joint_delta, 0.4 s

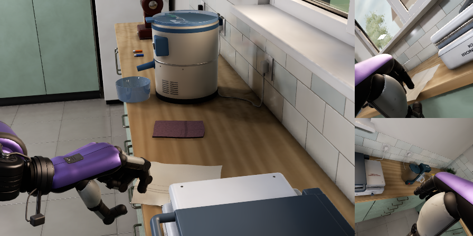R joints 86 4 -66 105 50 -115 82, 657 93 1327, 0 0 -100, 100 0 0, 168, tips 26 -19 216, 37 182 218, 7 183 219, -22 184 213, -49 181 180. L joints -27 28 -12 127 -54 -94 89, 419 659 885, 21 53 -82, -31 -76 -57, 26, tips 28 -45 196, 29 -119 198, 11 -76 130, -17 -71 116, -37 -68 104. Torso joints 634. Camera 1119 -78 1556, -55 73 -40, 81 59 -3

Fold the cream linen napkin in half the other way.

R499500500501499501501500 L510492450412358503577501t500501501i500500500m500500500r500500500l501500500
